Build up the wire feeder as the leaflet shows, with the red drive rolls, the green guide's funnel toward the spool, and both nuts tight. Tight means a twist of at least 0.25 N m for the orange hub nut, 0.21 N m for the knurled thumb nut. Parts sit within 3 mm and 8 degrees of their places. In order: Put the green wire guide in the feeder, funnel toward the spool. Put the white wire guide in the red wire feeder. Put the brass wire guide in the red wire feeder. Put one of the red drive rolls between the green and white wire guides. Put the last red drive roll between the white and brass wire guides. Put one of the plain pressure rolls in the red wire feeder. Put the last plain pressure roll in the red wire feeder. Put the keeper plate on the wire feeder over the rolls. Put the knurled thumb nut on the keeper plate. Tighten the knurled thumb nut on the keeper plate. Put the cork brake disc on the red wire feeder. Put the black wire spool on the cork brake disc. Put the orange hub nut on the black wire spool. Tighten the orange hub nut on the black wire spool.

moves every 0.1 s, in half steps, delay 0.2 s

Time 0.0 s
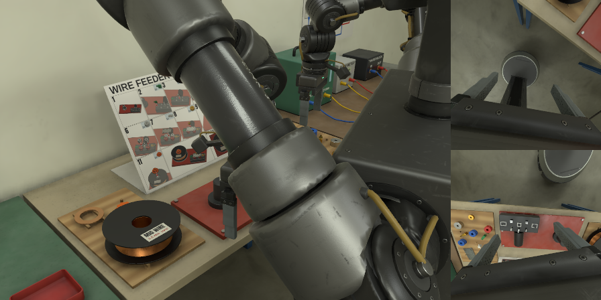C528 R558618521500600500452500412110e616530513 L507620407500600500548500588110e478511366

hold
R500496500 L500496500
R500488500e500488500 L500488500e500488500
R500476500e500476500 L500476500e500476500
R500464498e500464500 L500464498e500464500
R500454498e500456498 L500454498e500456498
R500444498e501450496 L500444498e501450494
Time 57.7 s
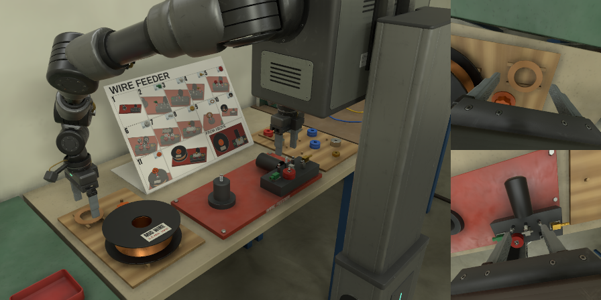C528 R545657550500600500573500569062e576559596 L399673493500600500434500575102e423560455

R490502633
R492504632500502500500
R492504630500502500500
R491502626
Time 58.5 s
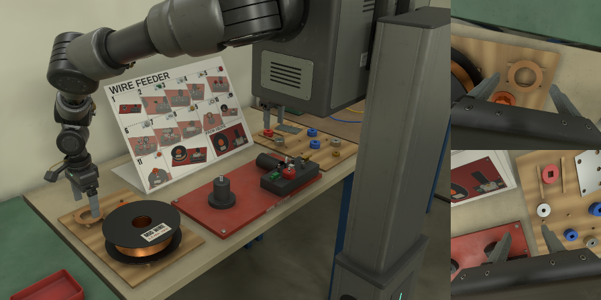C528 R541657605500600500575500566062e588550601 L399674493500600500434500575102e423560455

R498534585
R497554567
R498568547
R498568533
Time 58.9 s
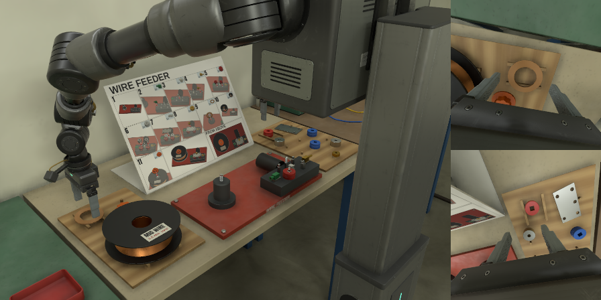C528 R540662622500600499575500566062e580555599 L399673493500600500434500575102e423560455

R500554516502502500500
R501534506
R502516500
hold
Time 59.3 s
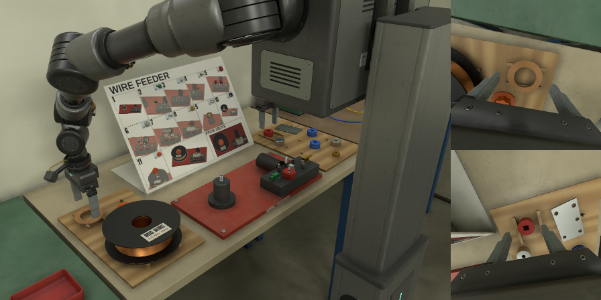C528 R540674628500600500576500565062e572565593 L399674493500600500434500575102e423560455

hold
hold
hold
hold
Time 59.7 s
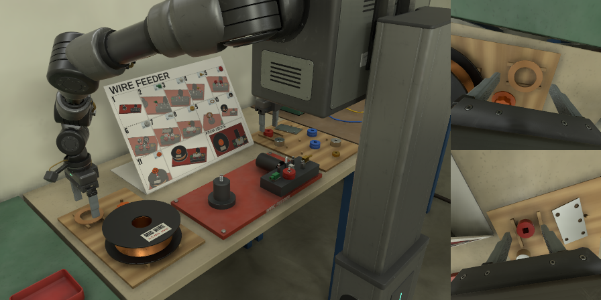C528 R540675628500600500576500565062e572565592 L399674493500600500434500575102e423560455

R500500500
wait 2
R500508500500498500500
R498516500
R498522498
R500522498
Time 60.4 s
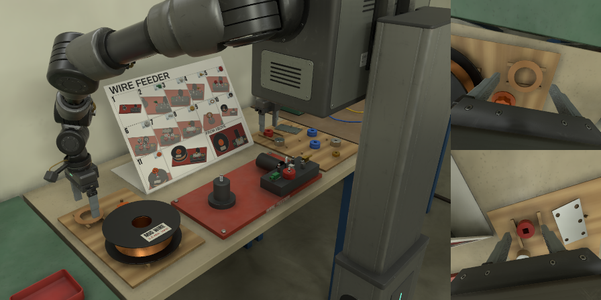C528 R540676628500600500575500566062e571567591 L399674493500600500434500575102e423560455

hold
R500504500
hold
R500500500500500500460
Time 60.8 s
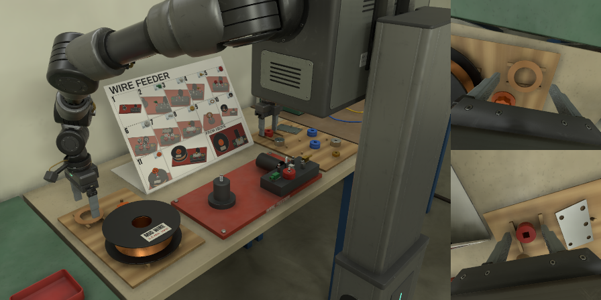C528 R540680628500600500575500566062e569570589 L399674493500600500434500575102e423560455

R500500500500500500460
R500500500500500500460
R500500500500500500460
R500500500500500500461
hold
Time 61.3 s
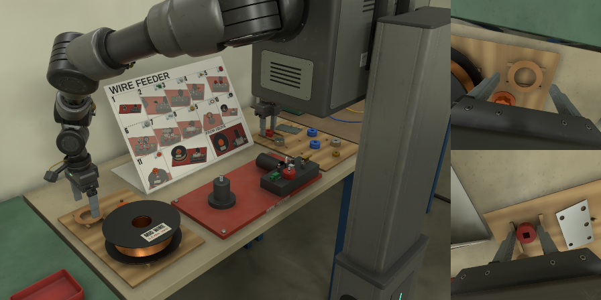C528 R540680628500600500575500566039e569570589 L399674493500600500434500575102e423560455

hold
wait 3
R500492500
R500480498
R501458496
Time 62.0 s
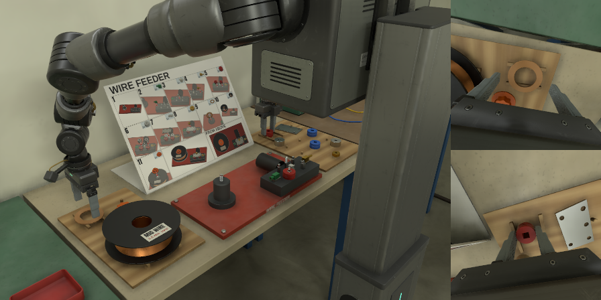C528 R540679628500600500575500566039e569570589 L399674493500600500434500575102e423560455

R502440488
R506424473
R510420456e568426539
R516430437498498500500e565434531
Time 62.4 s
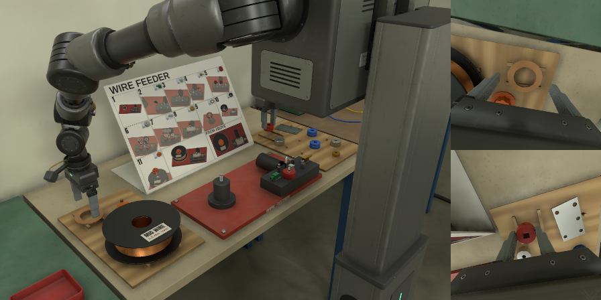C528 R540669626500600501575499566039e578559597 L399674493500600500434500575102e423560455

R519448421
R523470404
R523484392498498500500
R526496381
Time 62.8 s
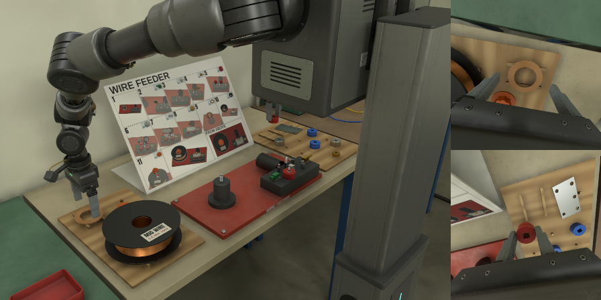C528 R545657608500600501574500567039e591549602 L399674493500600500434500575102e423560455

R526500379
R527502377500498500500e510516497
R528500379e497516496
R526500379498498498500e487522494
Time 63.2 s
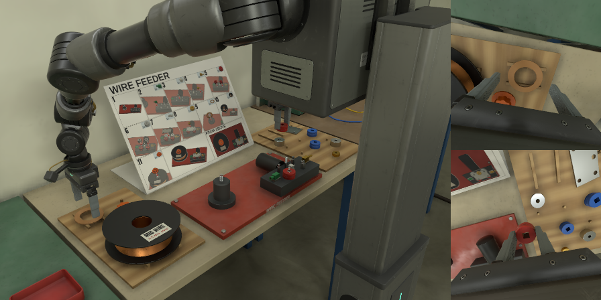C528 R550657586500600501574500568039e596551602 L399673493500600500434500575102e423560455

R525500377498498498500e477530491
R522502384e464534487
R521502392500498500500e456534486
R519500406
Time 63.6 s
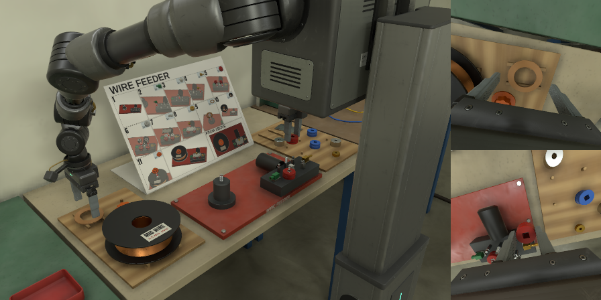C528 R555657559500600500573500568039e592557600 L399673493500600500434500575102e423560455

R516498423
R512500442498498500500
R510504456
R507510475
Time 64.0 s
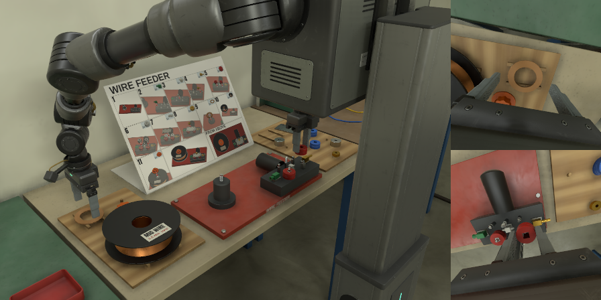C528 R559658544500600500572500569039e583563596 L399674493500600500434500575102e423560455

R505514489
R502510498
hold
hold
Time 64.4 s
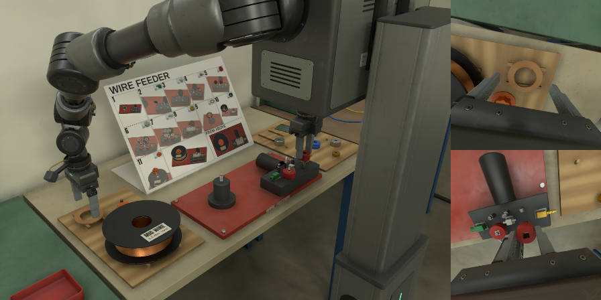C528 R559660542500600500572501569039e582566595 L399674493500600500434500575102e423560455

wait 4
R500504502
R498508502
R498514500
R500518500
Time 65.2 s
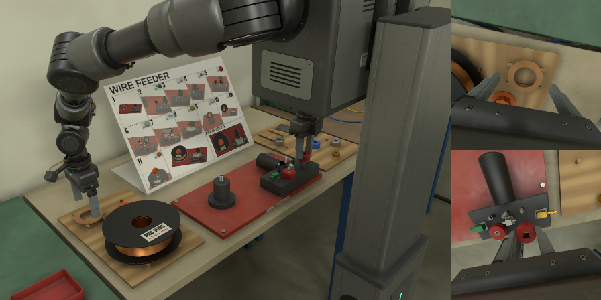C528 R559660542500600500572501570039e583567595 L399674493500600500434500575102e423560455

R500514498
R500508500
R500504502
R501502504
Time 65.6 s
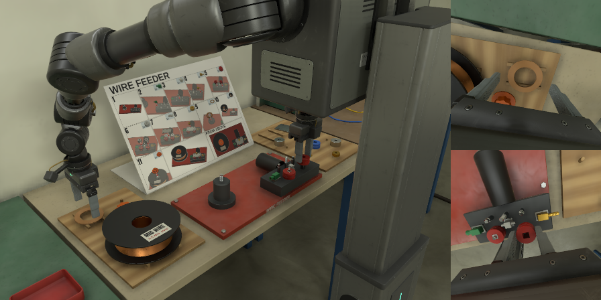C528 R559664542500600500572501570039e584569594 L399674493500600500434500575102e423560455

R496500503
R494498499502500500500
R495498497
R499498494
